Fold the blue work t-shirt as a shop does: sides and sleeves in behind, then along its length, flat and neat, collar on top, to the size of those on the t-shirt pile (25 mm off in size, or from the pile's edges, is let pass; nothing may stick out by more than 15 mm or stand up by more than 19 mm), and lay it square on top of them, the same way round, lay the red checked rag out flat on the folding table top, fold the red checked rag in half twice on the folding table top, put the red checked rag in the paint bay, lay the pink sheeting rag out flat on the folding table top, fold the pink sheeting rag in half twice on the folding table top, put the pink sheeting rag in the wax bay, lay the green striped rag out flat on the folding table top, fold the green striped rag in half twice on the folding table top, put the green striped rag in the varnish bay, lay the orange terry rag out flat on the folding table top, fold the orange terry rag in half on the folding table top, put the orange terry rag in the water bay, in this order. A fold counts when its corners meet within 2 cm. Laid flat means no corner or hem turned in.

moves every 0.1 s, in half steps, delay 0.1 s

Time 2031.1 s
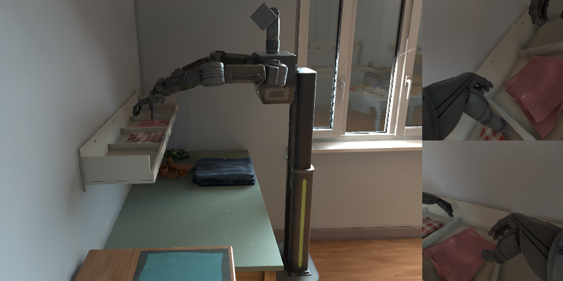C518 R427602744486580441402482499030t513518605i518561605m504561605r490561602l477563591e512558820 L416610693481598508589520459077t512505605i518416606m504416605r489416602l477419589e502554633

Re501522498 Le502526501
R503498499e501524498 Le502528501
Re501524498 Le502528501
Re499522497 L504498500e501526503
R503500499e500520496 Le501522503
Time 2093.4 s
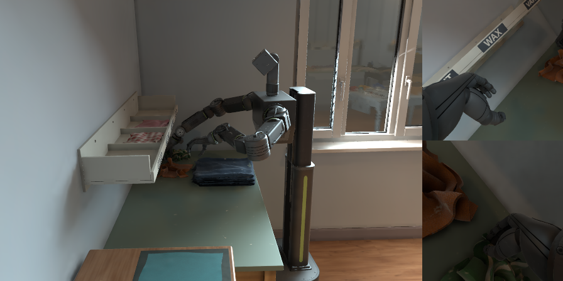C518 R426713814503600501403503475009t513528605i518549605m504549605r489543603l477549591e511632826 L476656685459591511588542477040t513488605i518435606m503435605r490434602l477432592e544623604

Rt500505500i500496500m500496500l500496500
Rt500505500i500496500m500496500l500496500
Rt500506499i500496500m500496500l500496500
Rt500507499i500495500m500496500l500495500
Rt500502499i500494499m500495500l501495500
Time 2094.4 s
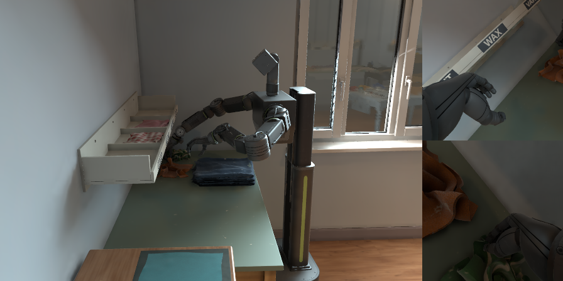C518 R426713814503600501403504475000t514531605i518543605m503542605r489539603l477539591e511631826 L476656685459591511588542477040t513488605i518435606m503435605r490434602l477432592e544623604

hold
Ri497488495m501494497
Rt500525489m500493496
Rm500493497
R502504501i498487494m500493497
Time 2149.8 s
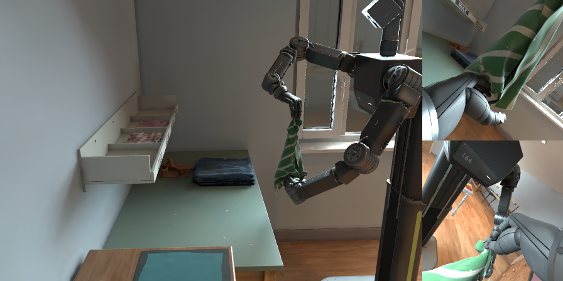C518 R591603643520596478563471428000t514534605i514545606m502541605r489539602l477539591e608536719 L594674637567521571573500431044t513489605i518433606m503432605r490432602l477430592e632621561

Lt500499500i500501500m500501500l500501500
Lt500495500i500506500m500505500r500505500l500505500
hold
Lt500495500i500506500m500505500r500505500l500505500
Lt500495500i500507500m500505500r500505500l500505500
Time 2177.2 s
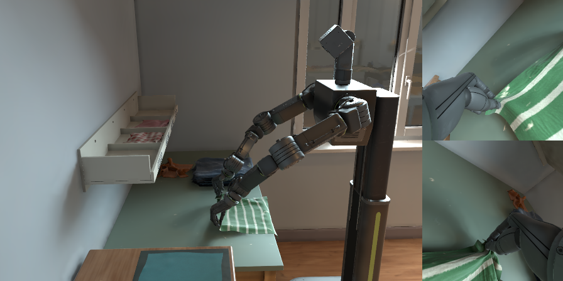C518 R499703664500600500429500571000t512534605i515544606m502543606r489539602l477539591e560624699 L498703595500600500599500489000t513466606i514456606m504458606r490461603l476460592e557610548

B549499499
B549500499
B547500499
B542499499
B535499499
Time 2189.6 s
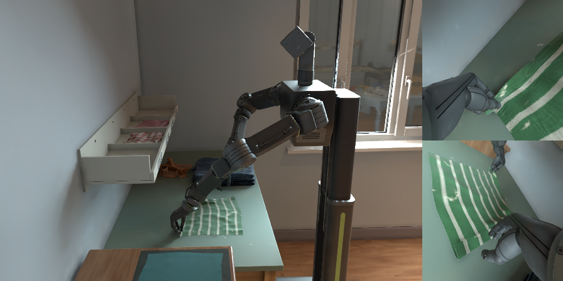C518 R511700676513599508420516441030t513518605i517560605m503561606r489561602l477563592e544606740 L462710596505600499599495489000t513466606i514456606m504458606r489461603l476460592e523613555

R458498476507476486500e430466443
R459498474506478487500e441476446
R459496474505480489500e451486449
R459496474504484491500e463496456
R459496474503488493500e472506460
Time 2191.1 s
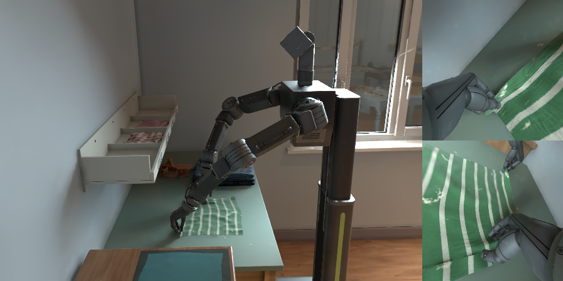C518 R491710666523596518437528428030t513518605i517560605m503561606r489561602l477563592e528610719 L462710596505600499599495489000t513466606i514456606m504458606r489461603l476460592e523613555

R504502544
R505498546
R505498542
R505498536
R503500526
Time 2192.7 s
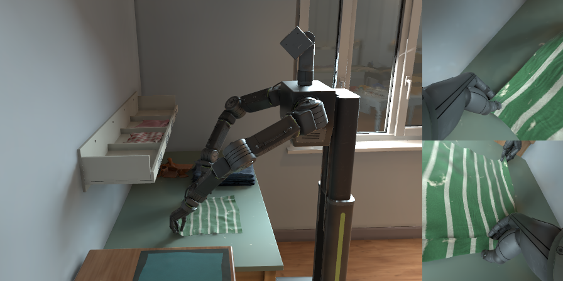C518 R491711678522596517437528428030t513518605i517560605m503560605r489561602l477563592e532609725 L461709594505600499599495489015t513474605i517448606m504446605r489446603l475443593e523612554

L491486482t499506500i501493499m500495500r501495499l501496499e503498493
L493486486i500498500
L496488489
L499490493i500501500
hold
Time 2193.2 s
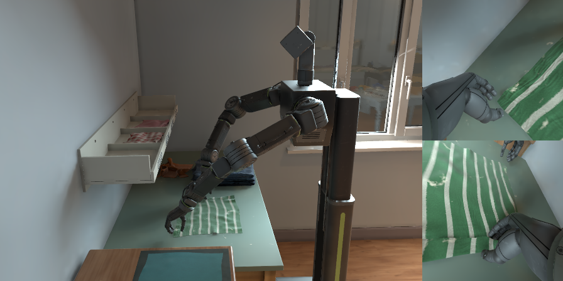C518 R491711678522596518437528428030t513518605i517560605m503560605r489561602l477563592e532609725 L459707591505600499599495489027t512481605i518441606m504441605r490441602l476439592e523611552

hold
hold
L504490502
L506482501
L512466503
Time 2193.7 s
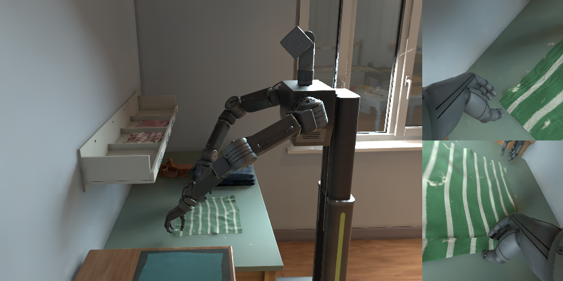C518 R491711678522596518437528428030t513518605i517560605m503560605r489561602l477563592e532609725 L459705591505600499599495489027t512481605i518441605m504441605r490441602l476439592e523610552

L517458506500502500500
L532462513501506498500
L544472523499514497500
L550484530499522497500
L548492534497530496500
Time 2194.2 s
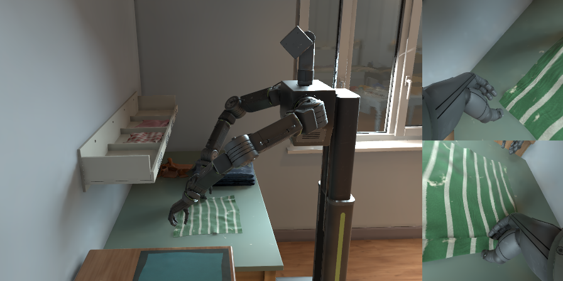C518 R491711678522596518437528428030t513518605i517560605m503560605r489561602l477563592e532609725 L465699595506600498598494483027t512481605i518441605m504441605r490441602l476439592e524606546

L544498534497536496500e490482507
L541500535498538495500e488484512
L539500534498538495500e491488509
L538498533500536496500e495496506
L535498534499536497500e497496507
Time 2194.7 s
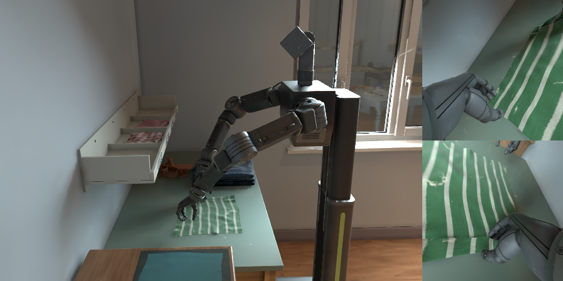C518 R491711678522596518437528428030t513518605i517560605m503560605r489561602l477563592e532609725 L473699602508600495591491458027t512481605i518441605m504441605r490441602l476439592e523603547

L535498534499536497500e496498509
L537500535499538497500e495500511
L539502536498538495500e493496514
L539502536498536495500e492496516
L539502536498536495500e491496520
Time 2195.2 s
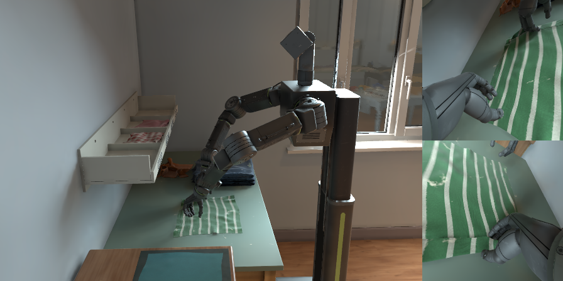C518 R491711678522596518437528428030t513518605i517560605m503560605r489561602l477563592e532609725 L480699609508599492576488436027t512481605i518441605m504441605r490441602l476439592e522603549

L544504538499536497500e494504517
L549504543499536497500e493504521
L555504548499532497500e495512520
L559508548499524497500e498518519
L559524543
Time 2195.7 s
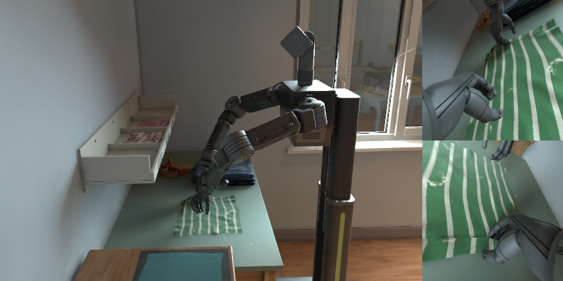C518 R491711678522596518437528428030t513518605i517560605m503560605r489561602l477563592e532609725 L490700618508599489559486420027t512481605i518441605m504441605r490441602l476439592e521605552

L556538537
L547548526
L535548519
L525540512
L517530510
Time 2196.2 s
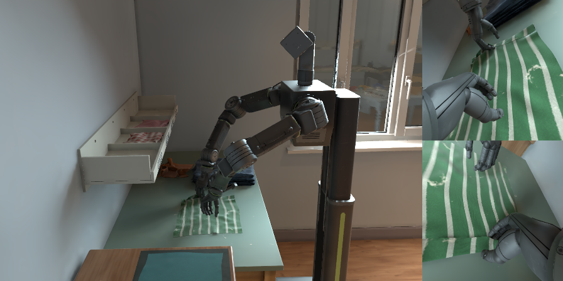C518 R491711678522596517437528428030t513518605i517560605m503560605r489561602l477563592e532609725 L498709624508599488557486419027t512481605i518441605m504441605r490441602l476439592e524615554

L513518506
L507508503
hold
hold
L503498499500502500500
hold
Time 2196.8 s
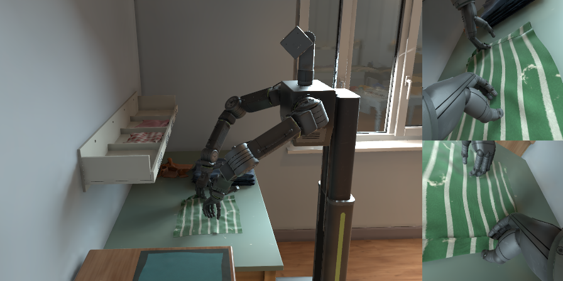C518 R491711678522596517437528428030t513518605i517560605m503560605r489561602l477563592e532609725 L500711625508599488557486419027t512481605i518441605m504441605r490441602l476439592e525617555

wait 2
L503500499
L503502499
L503504499
L501506498
L501506498
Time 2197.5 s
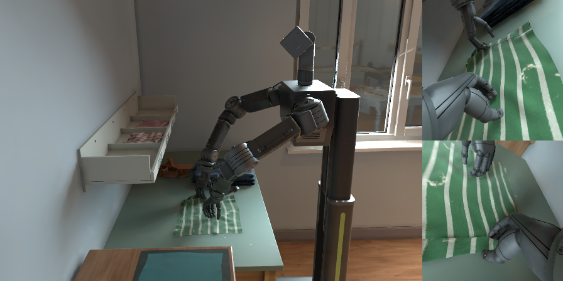C518 R491711678522596517437528428030t513518605i517560605m503560605r489561602l477563592e532609725 L500712625508599488556486419027t512481605i518441605m504441605r490441602l476439592e525617555

L503506499
L503506499
L503506499
hold
R503498499
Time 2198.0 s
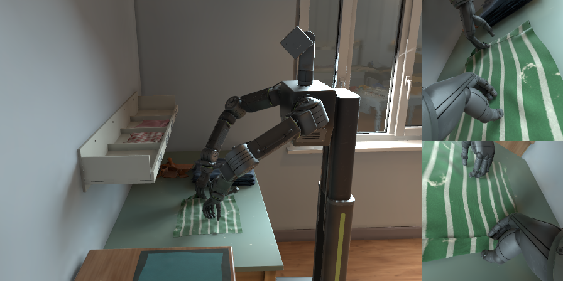C518 R492711678522596517437528428030t513518605i517560605m503560605r489561602l477563592e532609725 L499713625508599489556486418025t512481605i517443605m504442605r490441602l476439592e525618556

Li500499501
Li500498501
hold
Lm500498501
hold
Li501497501
hold
R504498502 Li501496500m499498500
R503500504
R504500506 L504504497m499498500
R504502511
R505500513 Li500496501m500498501
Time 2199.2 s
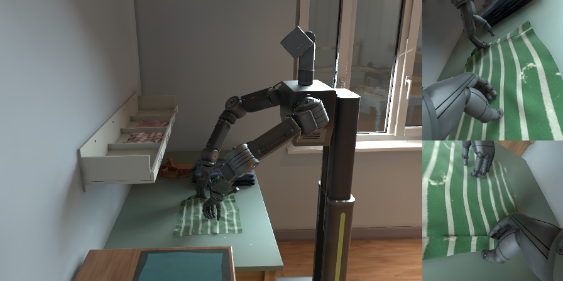C518 R492711679522596518437528428030t513518605i517560605m503560605r489561602l477563592e532609726 L500713625508599489556486418026t512481605i518442605m503441605r490441602l476439592e525618556

R505500518
R505498518e502496505
R506498520e503494508 Li501497502
R505498522
R505500522m500500501
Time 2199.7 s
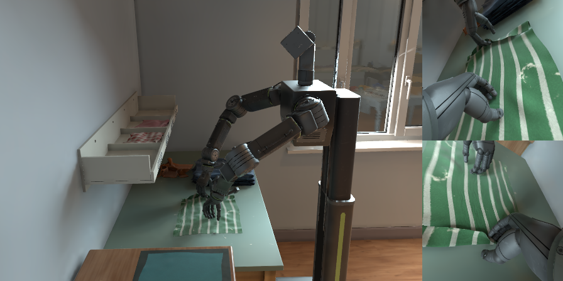C518 R492711684522596517437528428030t513518605i517560605m503560605r489561602l477563592e533608728 L500713625508599489556486418027t512481605i518442606m503440605r490441602l476439592e525618556

R505500522 Li500496501
R506500520
R504498520 Li500495500m501499500
R505498518 Lm501500500
R503498512
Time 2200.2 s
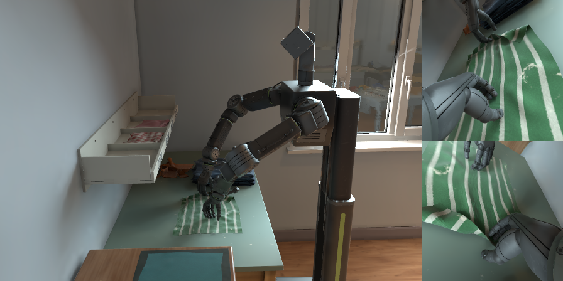C518 R493711688522596517437528428030t513518605i517560605m503561606r489561602l477563592e535608731 L500713625508599489556486418027t512481605i518442605m504440605r490441602l476439592e525618555

R503498508
R503498504m500500499
hold
hold
hold
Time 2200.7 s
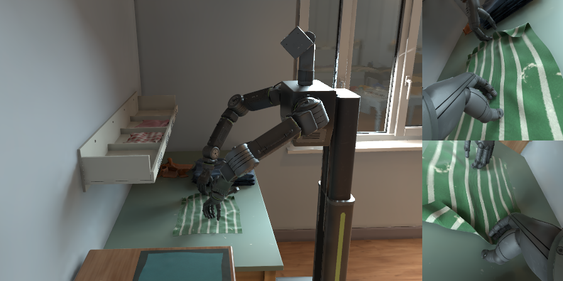C518 R493711689522596517437528428030t513518605i517560605m503560605r489561602l477563592e536608731 L500713625508599489556486418027t512481605i518442605m503441605r490441602l476439592e525618556

Lm499500501
R504498497 Li500495501
R506498496
R509498491 Lm500500501
R513498486 Li501495501
R517500482
R521500479e507510503
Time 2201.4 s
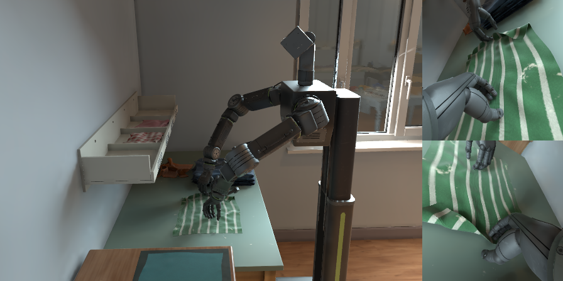C518 R495711687522596518437528428030t513518605i517560605m503560605r489561602l477563592e536608731 L500713625508599489556486418026t512481605i518441605m503442606r490441602l476439592e525618556

R525500479498500499500
R529498480 Lm500499500
R532500484
R533500487
R535500487
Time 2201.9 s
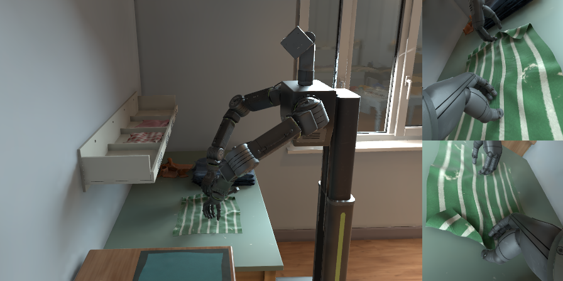C518 R500711684523596517437528428030t513518605i517560605m503560605r489561602l477563592e538609733 L500713625508599489556486418027t512481605i518441605m503442605r490441602l476439592e525618555

R536500490
R536500490
R536500493 Li500496501
R536500493
R536498495 Lm500499500
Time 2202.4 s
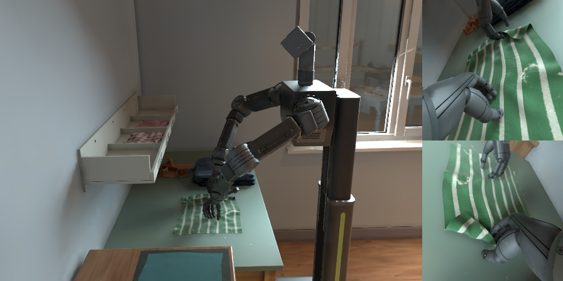C518 R508711682523596517437527428030t513518605i517560605m503560605r489561602l477563592e541610736 L500713625508599489556486418027t512481605i518441606m503441605r490441602l476439592e525618555

R537498495
R536498499
R535498501
R535500501
R535500501 Lm500501500
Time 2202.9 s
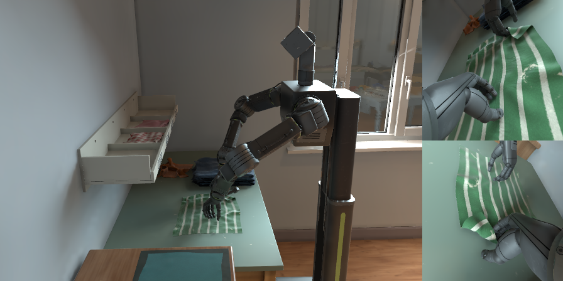C518 R514711682522596517437527428030t513518605i517560605m503561605r489561602l477563592e546612739 L500713625508599489556486418027t512481605i518441606m503441605r490441602l476439592e525618556

R535498501
R536498504 Li500496500
R533498509
R529500514
R524500520e512492512 Lm500499500
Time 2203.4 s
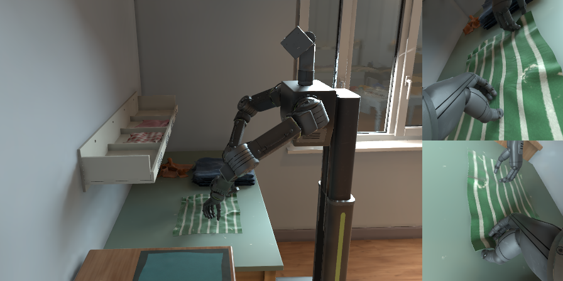C518 R522711684523596517437527428030t513518605i517560605m503561605r489561602l477563592e550612743 L500713625508599489556486418026t512481605i518441605m503442605r490441602l476439592e525618556

R520500523 Li500496501
R519500526
R518500528
R517500530
R514498531
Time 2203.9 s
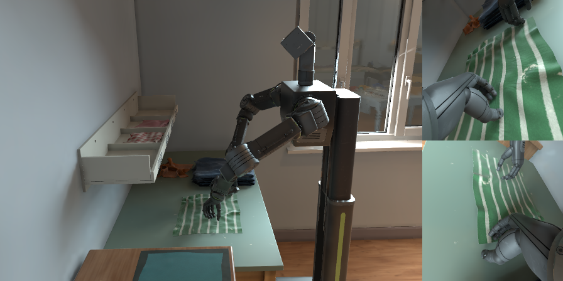C518 R525711690523596517437527428030t513518605i517560605m503561605r489561602l477563592e553610746 L500713625508599489556486418027t512481605i517441605m503441605r490441602l476439592e525618556

R512498530
R511498529
R510498527
R507498523
R505498518
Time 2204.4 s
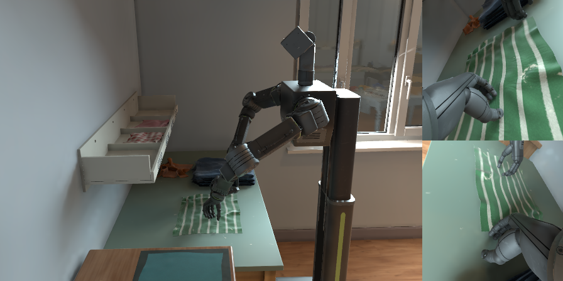C518 R527711695523596517437527428030t513518605i517560605m503561605r489561602l477563592e557608748 L500713625508599489556486418027t512481605i517441605m503441605r490441602l476439592e525618556

hold
Li501496502m500499501
R502498501
hold
hold
L502504496i501496500
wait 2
R501500498
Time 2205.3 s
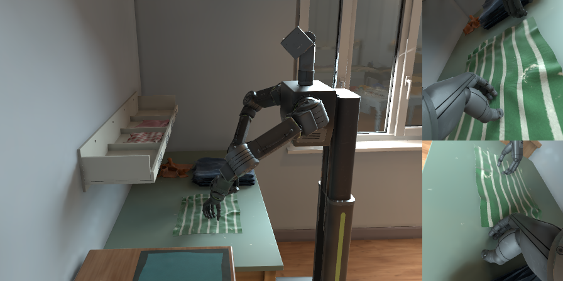C518 R527711697523596517437528428030t513518605i517560605m503561605r489561602l477563592e557607749 L499713625508599489556486418027t512481605i518442606m503441605r490441602l476439592e525618555

Lm500500499
hold
L503504499i500496501
R501498498 Li499496500
Lm500500501
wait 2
R496494498
R492486498 L502504496
R486474498502500501500
R478466499
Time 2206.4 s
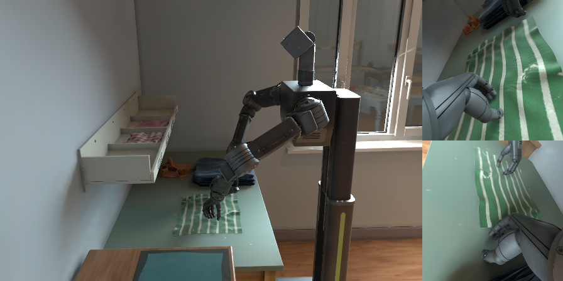C518 R525708697523596517437528428030t513518605i517560605m503561605r489561602l477563592e557606749 L500713625508599489556486418027t512481605i517441605m503442605r490441602l476439592e525618556

R468458498 Li501496501
R458454496
R451452492e471470491
R450454488
R446458484 Lm500499500
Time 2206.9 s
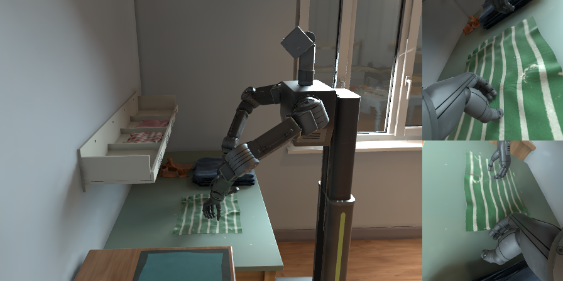C518 R516699696522596517437528428030t513518605i517560605m503561605r489561602l477563592e553600749 L500713625508599489556486418027t512481605i518441605m503442605r490441602l476439592e525618556

R444460478
R442466477
R443470476 Li500497502
R447476475
R452480475
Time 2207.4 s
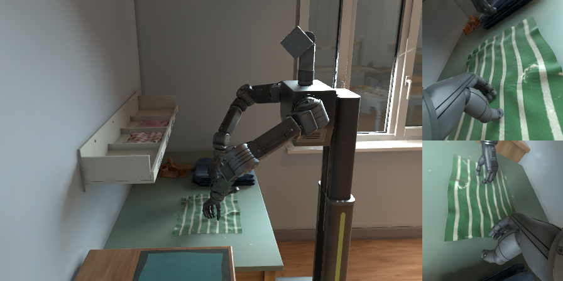C518 R505693691523596517437528428030t513518605i517560605m503561605r489561602l477563592e546597745 L499712625508599489556486418027t512481605i518442606m503441605r490441602l476439592e525618556

R463486480
R472490485 Li500496500
R485494491
L504504497i500495500
hold
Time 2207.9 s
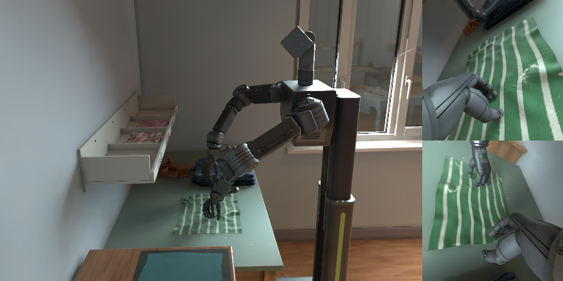C518 R500691689523596517437528428030t513518605i517560605m503561605r489561602l477563592e543597742 L500713625508599489556486418027t512481605i517442606m503441605r490441602l476439592e525618556

hold
Li501496500
L502504496
R498500499
R496500500499504502500
R487500499500510504500
R480502500499518506500e491504491 L503504499i500497501m500501500
R472502498498524508500
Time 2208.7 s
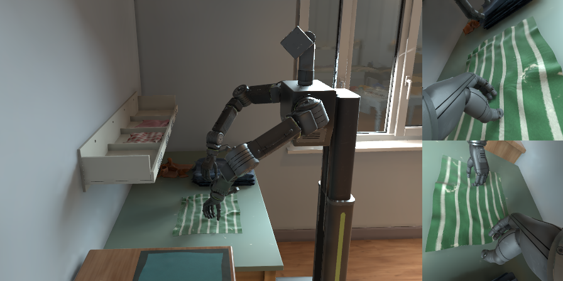C518 R498691689522596517434527430030t513518605i517560605m503561605r489561602l477563592e542598742 L500713625508599489556486418027t512481605i518441605m503441605r490441602l476439592e525618556

R464504496498528510500
R460504497498532510500
R458506496499534511500
R457504498499536513500
R459506498499536513500
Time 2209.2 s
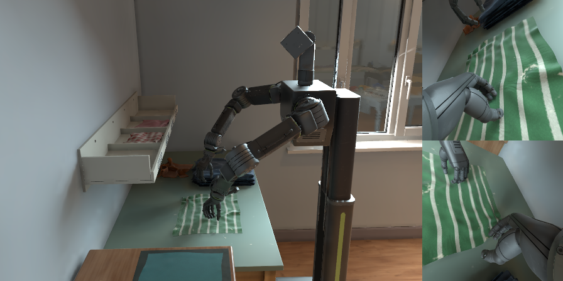C518 R489693688518598510418521447030t513518605i517560605m503561605r489561602l477563592e541601740 L500713625508599489556486418026t512481605i518441605m504442605r490441602l476439592e525618556

R459504498499536513500 Lm500499500
R459504498499536513500
R459506498499536513500 L502504496
R459506498499536513500
R458508496499536513500 Li501497501
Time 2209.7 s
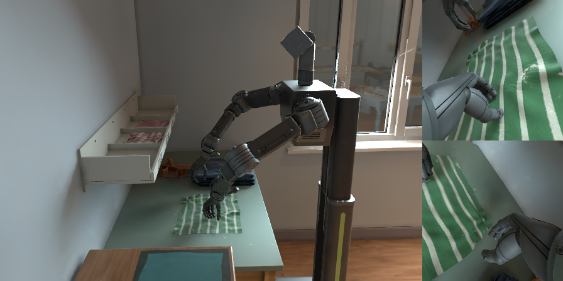C518 R481694688513599505406514468030t513518605i517560605m503561605r489561602l477563592e541606737 L500713625508599489556486418027t512481605i518441605m503441605r490441602l476439592e525618556

R458506496499536513500
R458508496499536513500
R458506496498534514500 Li500497501
R460506497499532513500e488522474
R465506499498530510500e486520474
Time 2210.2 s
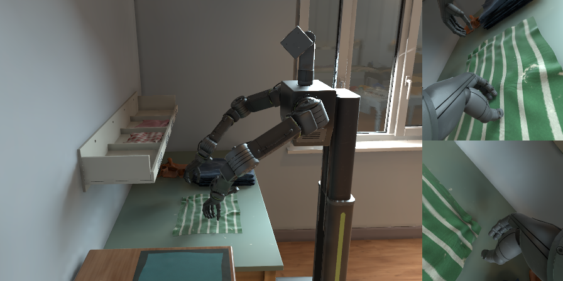C518 R472696687506600502400506493030t513518605i517560605m503561605r489561602l477563592e539612733 L499713625508599489556486418027t512481605i518442605m503441605r490441602l476439592e525618556

R471504500498526508500e487514476
R478502499499520506500 Li500496501
R487502499499512506500
R494500499
hold
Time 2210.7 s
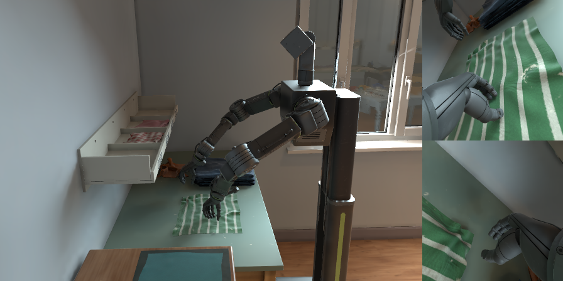C518 R466697687501600500400501508030t513518605i517560605m503561605r489561602l477563592e538615729 L500713625508599489556486418027t512481605i518442606m503441605r490441602l476439592e525618556

hold
hold
R500500496502502496500
R498502490503504495500
R496504485503506488500
R497506479502506486500
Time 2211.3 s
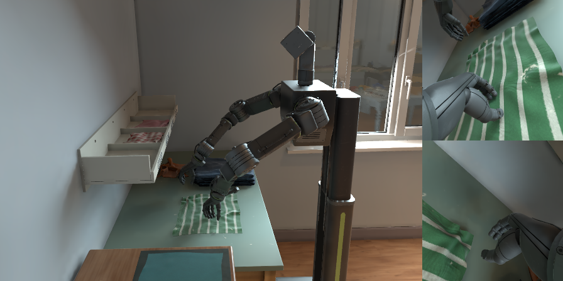C518 R466697686503600501401503510030t513518605i517560605m503561605r489561602l477563592e536615727 L500713625508599489556486418027t512481605i518442606m503441605r490441602l476439592e525618556

R497510474503508479500
R496516471504510478500
R494520471506510478500
R495524473505510480500
R497526479503506484500
